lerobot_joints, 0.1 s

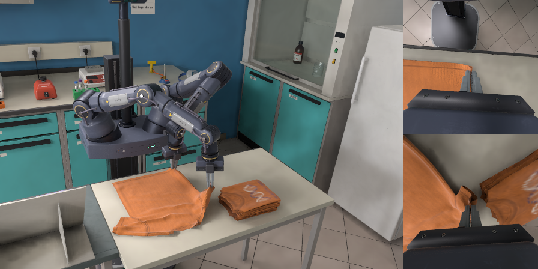R joints -43 85 -26 37 12 67 62, 574 178 94, 7 6 -100, 48 87 8, 3. L joints 12 51 29 125 -64 50 74, 300 130 40, -21 7 -98, 0 100 7, 3. Torso joints 574. Base. Camera 1613 -454 898, -79 44 -43, 46 89 6
{"right_j1.pos": -43.0, "right_j2.pos": 84.6, "right_j3.pos": -26.4, "right_j4.pos": 37.3, "right_j5.pos": 11.6, "right_j6.pos": 66.8, "right_j7.pos": 61.8, "right_grip.pos": 3, "left_j1.pos": 11.9, "left_j2.pos": 51.2, "left_j3.pos": 29.1, "left_j4.pos": 125.1, "left_j5.pos": -63.5, "left_j6.pos": 49.7, "left_j7.pos": 73.6, "left_grip.pos": 3, "t1.pos": 574.4, "forward.pos": 0.0, "left.pos": 0.0, "turn_left.pos": 0.0}

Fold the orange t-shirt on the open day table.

{"right_j1.pos": -42.8, "right_j2.pos": 82.7, "right_j3.pos": -27.8, "right_j4.pos": 39.0, "right_j5.pos": 12.9, "right_j6.pos": 67.2, "right_j7.pos": 52.4, "right_grip.pos": 0, "left_j1.pos": 9.2, "left_j2.pos": 51.7, "left_j3.pos": 29.1, "left_j4.pos": 124.5, "left_j5.pos": -62.6, "left_j6.pos": 51.7, "left_j7.pos": 75.7, "left_grip.pos": 5, "t1.pos": 576.0, "forward.pos": 0.0, "left.pos": 0.0, "turn_left.pos": 0.0}
